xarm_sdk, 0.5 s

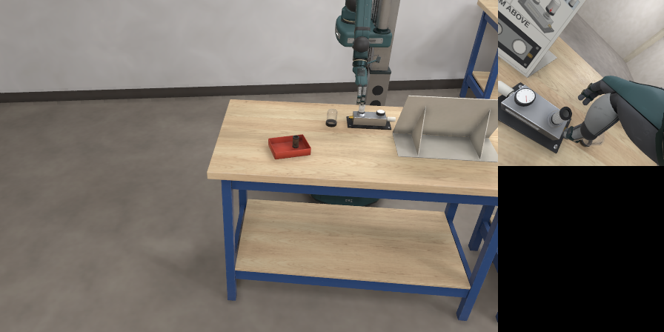R 92 619 994, -2 -1 -100, 11 99 -1, 65, tips 15 7 124, 22 88 126, 5 86 126. Base. Camera 494 2543 1960, 5 -82 -58, -100 -5 -1
arm.set_servo_cartesian([92.3, 618.5, 994.2, -179.3, -1.3, 173.7])
arm.set_gripper_position(575)
arm.move_thumb(15.0, 6.7, 124.5)
arm.move_index(21.6, 87.5, 125.6)
arm.move_middle(4.7, 85.8, 125.5)
base.move(0.0, 0.0, 0.0)

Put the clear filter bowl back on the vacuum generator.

arm.set_servo_cartesian([206.2, 633.2, 991.2, -170.7, 0.1, 165.7])
arm.set_gripper_position(618)
arm.move_thumb(15.0, 4.0, 124.1)
arm.move_index(21.5, 89.4, 125.3)
arm.move_middle(3.7, 89.1, 125.5)
